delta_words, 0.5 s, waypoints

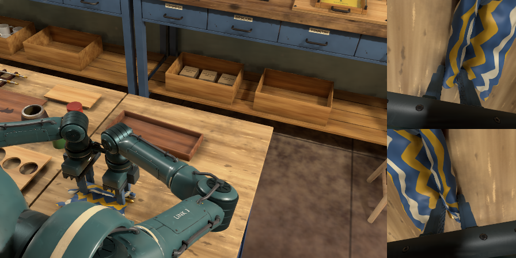R -160 803 685, 0 100 1, 33 0 94, 22. L -267 801 721, 0 100 0, -33 0 -94, 25. Base. Camera 816, 2 63 77, 100 -4 0

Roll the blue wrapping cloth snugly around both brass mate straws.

R right 0 tipaway 0 close 6 L right 1 tipaway 0 close 6 B500500500
